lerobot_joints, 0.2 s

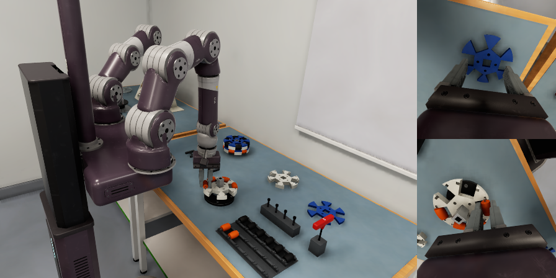R joints -20 22 43 111 0 3 -40, 314 -95 68, 0 0 -100, -86 51 0, 19. L joints 29 49 6 130 2 -5 -31, 306 326 47, 0 0 -100, 1 100 0, 80. Torso joints 775. Base. Camera -246 -859 669, 54 73 -41, 81 -58 4
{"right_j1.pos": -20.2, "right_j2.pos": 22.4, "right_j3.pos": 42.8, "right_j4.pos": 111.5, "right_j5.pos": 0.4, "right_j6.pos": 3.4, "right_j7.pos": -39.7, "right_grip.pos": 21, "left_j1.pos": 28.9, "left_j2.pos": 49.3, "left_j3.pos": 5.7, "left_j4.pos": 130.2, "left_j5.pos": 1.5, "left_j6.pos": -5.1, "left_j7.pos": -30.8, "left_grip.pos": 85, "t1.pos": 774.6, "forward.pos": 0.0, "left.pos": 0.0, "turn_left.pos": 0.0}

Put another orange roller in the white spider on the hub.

{"right_j1.pos": -20.3, "right_j2.pos": 22.8, "right_j3.pos": 43.2, "right_j4.pos": 111.3, "right_j5.pos": 0.5, "right_j6.pos": 2.7, "right_j7.pos": -39.7, "right_grip.pos": 0, "left_j1.pos": 28.9, "left_j2.pos": 49.3, "left_j3.pos": 5.7, "left_j4.pos": 130.2, "left_j5.pos": 1.5, "left_j6.pos": -5.1, "left_j7.pos": -30.8, "left_grip.pos": 85, "t1.pos": 774.6, "forward.pos": 0.0, "left.pos": 0.0, "turn_left.pos": 0.0}
